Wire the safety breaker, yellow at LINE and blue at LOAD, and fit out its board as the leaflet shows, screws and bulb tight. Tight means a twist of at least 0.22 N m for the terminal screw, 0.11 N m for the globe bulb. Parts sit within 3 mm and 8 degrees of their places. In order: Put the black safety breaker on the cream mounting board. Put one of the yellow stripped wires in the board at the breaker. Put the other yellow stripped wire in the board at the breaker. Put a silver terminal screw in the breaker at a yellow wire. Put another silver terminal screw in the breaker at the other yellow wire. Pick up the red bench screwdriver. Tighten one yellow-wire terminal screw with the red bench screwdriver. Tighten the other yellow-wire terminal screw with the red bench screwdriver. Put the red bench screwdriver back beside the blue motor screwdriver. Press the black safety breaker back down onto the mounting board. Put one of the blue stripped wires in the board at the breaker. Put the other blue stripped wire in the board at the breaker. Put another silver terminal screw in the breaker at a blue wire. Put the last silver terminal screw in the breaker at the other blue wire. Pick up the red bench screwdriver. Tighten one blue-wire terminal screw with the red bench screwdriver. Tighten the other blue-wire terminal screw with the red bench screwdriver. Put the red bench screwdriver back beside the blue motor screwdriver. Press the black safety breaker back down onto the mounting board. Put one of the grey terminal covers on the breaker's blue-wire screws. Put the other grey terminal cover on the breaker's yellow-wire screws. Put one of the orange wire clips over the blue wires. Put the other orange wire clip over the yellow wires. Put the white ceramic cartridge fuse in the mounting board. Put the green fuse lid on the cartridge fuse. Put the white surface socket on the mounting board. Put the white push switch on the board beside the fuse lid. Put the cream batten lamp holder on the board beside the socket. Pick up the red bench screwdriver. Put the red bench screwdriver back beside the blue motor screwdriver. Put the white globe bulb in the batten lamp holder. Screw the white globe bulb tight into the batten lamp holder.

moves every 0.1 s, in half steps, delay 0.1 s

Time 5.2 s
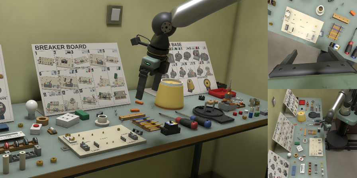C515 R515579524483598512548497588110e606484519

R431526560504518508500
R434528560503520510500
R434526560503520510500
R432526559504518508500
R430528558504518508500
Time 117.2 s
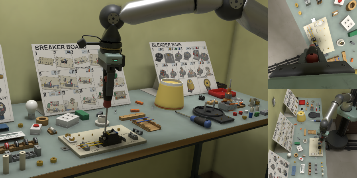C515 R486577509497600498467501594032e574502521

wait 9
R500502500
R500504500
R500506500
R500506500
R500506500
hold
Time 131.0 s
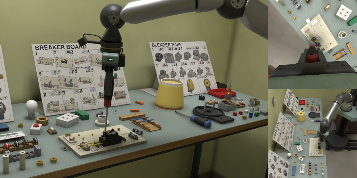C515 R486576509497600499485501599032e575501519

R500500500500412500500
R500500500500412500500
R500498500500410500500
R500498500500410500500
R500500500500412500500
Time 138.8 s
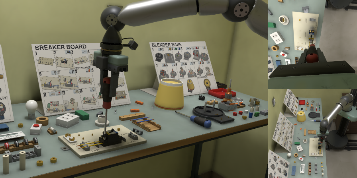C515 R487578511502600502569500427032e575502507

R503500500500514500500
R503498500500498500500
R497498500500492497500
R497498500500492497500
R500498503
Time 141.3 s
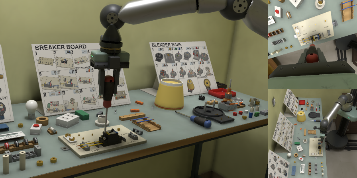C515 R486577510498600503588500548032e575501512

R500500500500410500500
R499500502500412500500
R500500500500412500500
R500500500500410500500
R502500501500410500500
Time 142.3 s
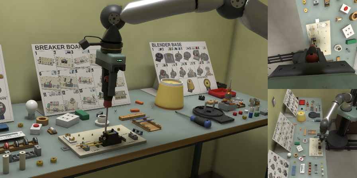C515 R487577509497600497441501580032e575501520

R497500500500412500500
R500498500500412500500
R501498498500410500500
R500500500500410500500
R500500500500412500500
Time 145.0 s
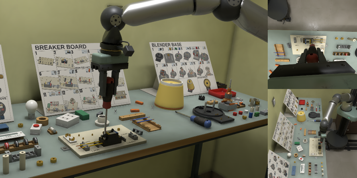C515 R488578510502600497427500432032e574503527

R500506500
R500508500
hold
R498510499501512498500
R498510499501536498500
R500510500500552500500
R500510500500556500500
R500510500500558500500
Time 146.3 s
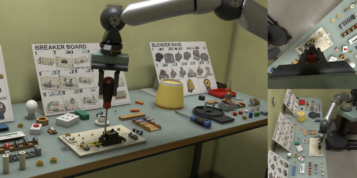C515 R487578509500600496400501503032e574502524

R500510500500556500500
R502510501500558500500
R502510501500558500500
R502510501500558500500
R498510499501558498500
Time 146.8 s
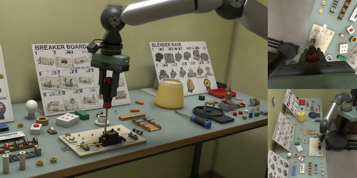C515 R487578509498600496416500554032e575501521

R498510499501558498500
R502510501500558500500
R502510501500558500500
R498510499501558498500
R498510499501558498500
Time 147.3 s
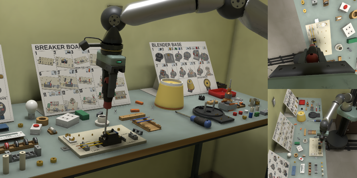C515 R487578509496600497456501590032e575501519

R502510501500556500500
R502510501500556500500
R498510499501558498500
R498510499501558498500
R502510501500558500500
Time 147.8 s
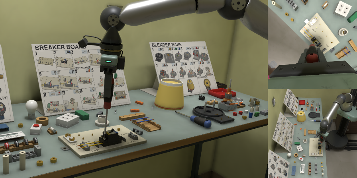C515 R486578509496600499503501600032e575501516

R502510501500558500500
R503510500500558500500
R498510499501558498500
R500510497501558498500
R503510500500558500500
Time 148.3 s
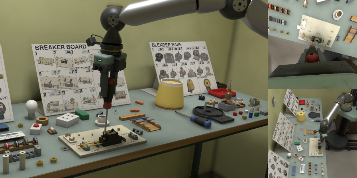C515 R486578510497600501559501581032e575501513

R502510501500558500500
R500510503498556499500
R500510497501556498500
R500510497501558498500
R500510497501558498500
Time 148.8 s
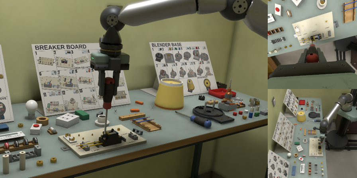C515 R486578510498600503592501539032e575501511

R500510503498558499500
R501510498500558500500
R503510500500558500500
R503510500500558500500
R500510503498558499500
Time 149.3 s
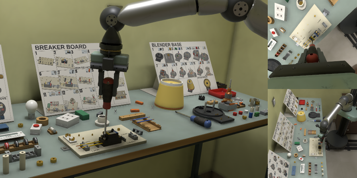C515 R486578510500600504599501486032e575502508

R497510500500558497500
R500510497501558498500
R500510497501558498500
R503510500500556500500
R503506500500542500500
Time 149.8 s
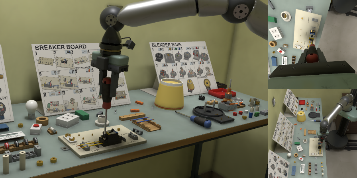C515 R486578511502600503577500436032e575503506

R503500500500516500500
R500498497501498498500
R497498500500492497500
R500498503498492499500
R503496502
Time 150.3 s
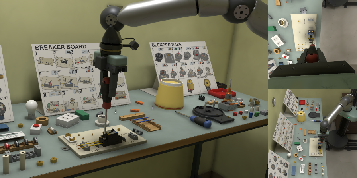C515 R487578510503600503567500426032e575503505

R503494500
R498496499
R497496500
hold
hold
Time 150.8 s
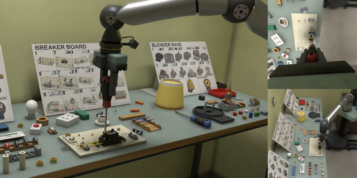C515 R487577511503600502568500427032e575503506

hold
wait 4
R500500500500480500500
R500500500500444500500
R500500500500418500500
R500498500500412500500
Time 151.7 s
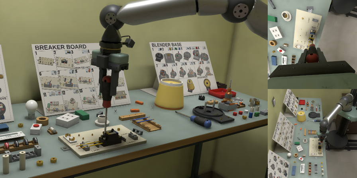C515 R486577511502600503586500449032e575502506

R500498500500412500500
R500498500500412500500
R500500500500410500500
R500500500500410500500
R501498498500412500500
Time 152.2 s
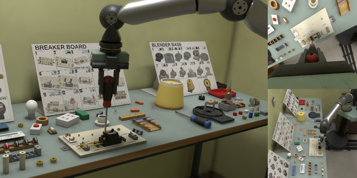C515 R486577510499600503595500532032e575502510

R501498498500412500500
R500500500500412500500
R499500502498412499500
R499500502498410499500
R500500500500410500500
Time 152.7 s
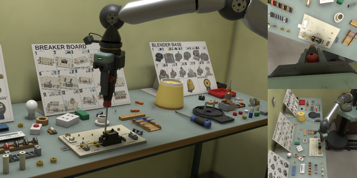C515 R486577510497600501539500592032e575501514

R502500501499412502500
R503498502499412502500
R500500500500410500500
R498500499500410500500
R498500499500412500500
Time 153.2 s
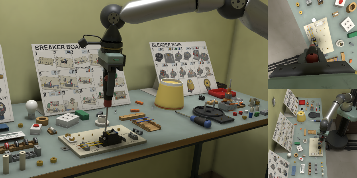C515 R486577509497600498456501590032e575501518

R500498500500412500500
R500500500500410500500
R500500500500410500500
R500500500500412500500
R502500501499412502500
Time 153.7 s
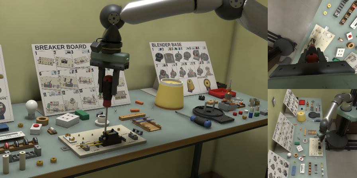C515 R487577509500600496406501534032e575502522

R502500501499412502500
R500498500500410500500
R498500499500410500500
R497500500500412500500
R499500502500432500500
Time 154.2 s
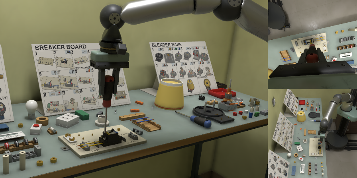C515 R487577510503600497417501444032e574503525

R500500497500468500500
hold
hold
R500500500500500500500
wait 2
R500500500
R500504500
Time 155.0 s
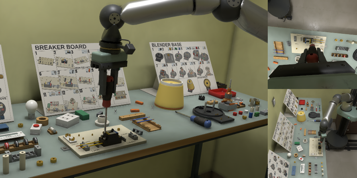C515 R487577510503600498432501427032e574503526

R500506500
R500506500
R500504500
R500504500
R499506502
hold
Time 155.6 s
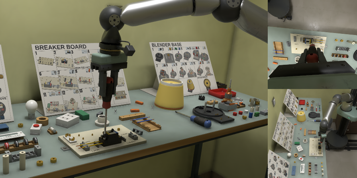C515 R487578510503600498432500427032e574504526

hold
hold
R500506500
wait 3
R500508500
hold
R499510502500512500500
R499510502500536500500
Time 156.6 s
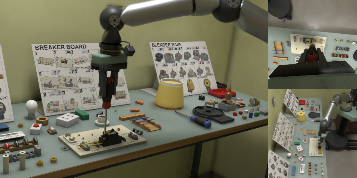C515 R487578510503600497432500427032e574504527

R501510498502552501500
R501510498502556501500
R499510502500556500500
R500510500500558500500
R498510499501558498500
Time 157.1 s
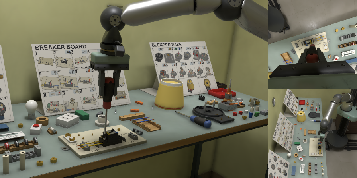C515 R487578510502600496407500463032e574503525

R498510499501558498500
R502510501500558500500
R503510500502558501500
R498510499501558498500
R498510499501556498500
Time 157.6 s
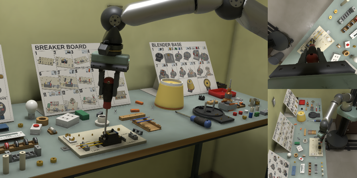C515 R487578509499600496401500517032e575502522

R502510501500556500500
R502510501500558500500
R498510499501558498500
R498510499501558498500
R502510501500558500500
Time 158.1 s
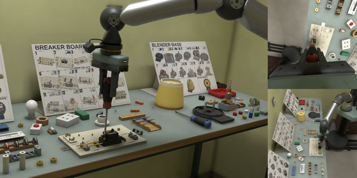C515 R487578509498600496424501565032e574502520

R502510501500558500500
R498510499501558498500
R500510500501556498500
R502510501500556500500
R502510501500558500500
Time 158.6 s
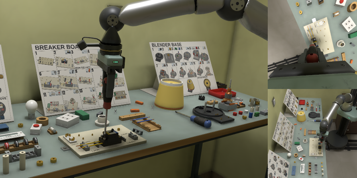C515 R486578509497600498469501595032e575502517

R500510500501558498500
R500510500501558498500
R500510500501558498500
R500510500501558498500
R502510497503558500500
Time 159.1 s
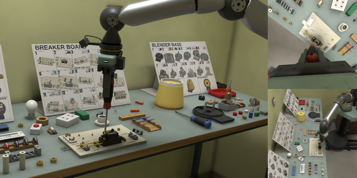C515 R486578510497600500523501597032e575502515

R504510498502558501500
R502510501500556500500
R497510500500556497500
R499512502500558497500
R502512501500558500500
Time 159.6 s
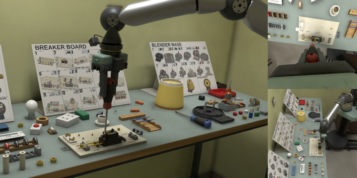C515 R486578510497600502570501572032e575502512

R502510501500558500500
R501510498501558498500
R501510498501558498500
R500510500501558498500
R501510498501558498500
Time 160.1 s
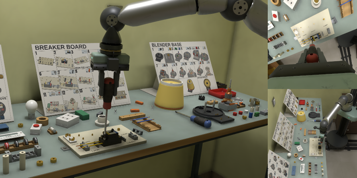C515 R486578510498600503597501525032e575502510

R501510498501558498500
R498510499501556498500
R500510497501556498500
R503510500500558500500
R502510501500558500500
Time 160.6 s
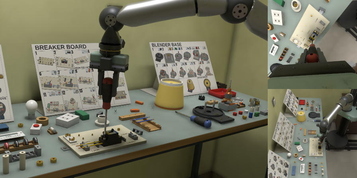C515 R486578510501600503596500472032e575503507

R503512500500558500500
R500512497501558498500
R500506497501542498500
R500500500
R503498500500498500500
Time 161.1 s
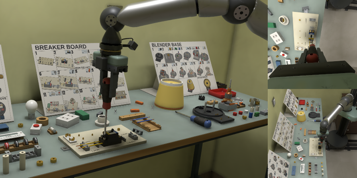C515 R487578510502600503571500429032e575503505

R503498500500490500500
hold
R500496500
R500494503498498499500
R500494503
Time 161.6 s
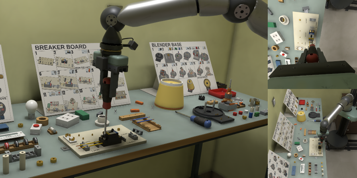C515 R487578510502600503573501432032e576502505

R500496500
hold
hold
hold
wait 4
R500500500500480500500
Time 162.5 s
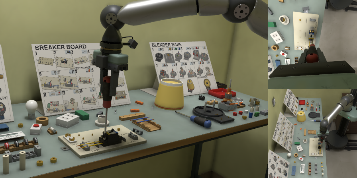C515 R487577511502600502573500432032e575502505

R500500500500444500500
R500498500500418500500
R500500500500412500500
R498500499500412500500
R500500500500412500500
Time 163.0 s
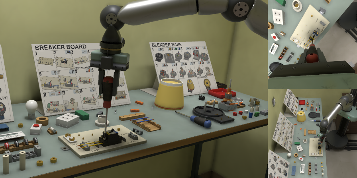C515 R486577510500600503599500488032e575502507

R501498498500412500500
R500498500500412500500
R500500500500410500500
R501500498500410500500
R501498498500412500500
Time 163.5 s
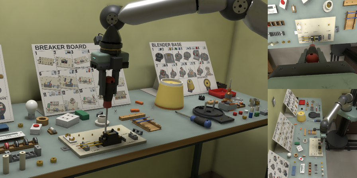C515 R486577510497600502574500567032e575501511

R500500500500412500500
R500500500500412500500
R498500503498410499500
R500500500500410500500
R500500500500412500500
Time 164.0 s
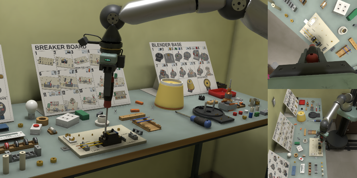C515 R486577509497600499498501600032e575501515

R501498498500412500500
R500500500500412500500
R500500500500410500500
R500498500500410500500
R500500500500412500500
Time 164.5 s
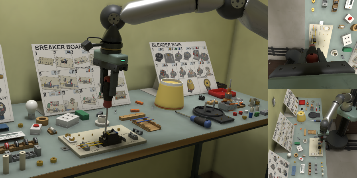C515 R487577509498600497423500564032e575501519

R498500499500412500500
R498500499500412500500
R500498503499410502500
R503498502499410502500
R500498500500412500500
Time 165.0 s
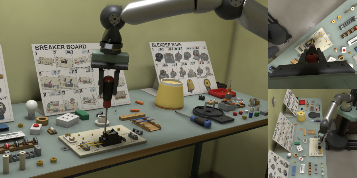C515 R487577509501600496401500485032e575502523

R498500499500412500500
R500500500500412500500
R502500501500432500500
R498500499500466500500
hold
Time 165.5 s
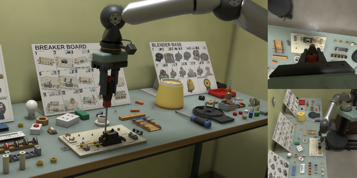C515 R487577510503600498436500423032e574503526

hold
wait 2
R502502501
R500504500
R500504500
R500504500
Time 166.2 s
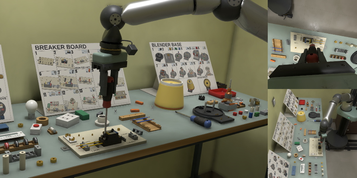C515 R487577510503600498437500422032e574503527

R500504500
R500506500
R500506500
R500508500
hold
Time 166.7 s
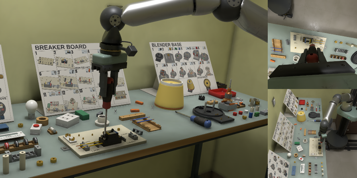C515 R487578510503600498437500422032e574503526

R500504500
hold
R500506500
hold
R500508500
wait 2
R500510500500512500500
R500510500500536500500
R500510500500552500500
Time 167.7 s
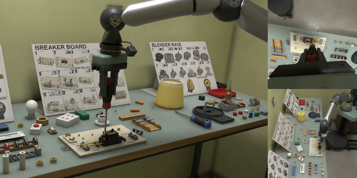C515 R487578510503600498436500423032e574503526

R500510500500556500500
R500510500500558500500
R498510499501558498500
R498510499501558498500
R500510500500558500500
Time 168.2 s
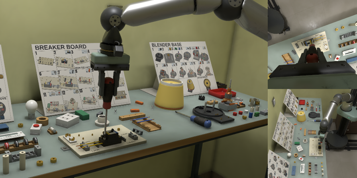C515 R487578510501600496408500462032e574503524

R500510500500558500500
R500510500500558500500
R500510500500558500500
R500510500500556500500
R498510499501556498500
